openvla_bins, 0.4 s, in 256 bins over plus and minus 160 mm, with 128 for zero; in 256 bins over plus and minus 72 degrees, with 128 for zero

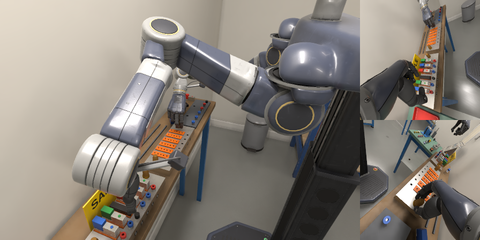R 1 18 1008, -1 85 53, -18 52 -84, 17, tips 14 30 124, 24 62 125, 7 62 125, -10 40 66, -22 39 59. L -109 174 486, -2 85 53, 24 51 -82, 18, tips 17 -23 106, 17 -70 107, 6 -44 74, -10 -40 66, -21 -39 60. Base. Camera 581, 2 -85 -52

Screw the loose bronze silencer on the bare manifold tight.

129 128 129 127 198 171 0 129 136 125 127 125 127 127 123 126 128 128 124 129 128 125 128 128 128 128 128 128 49 128 128 128 128 128 128 128 128 128 128 128 128 128 128 128 128 128 128
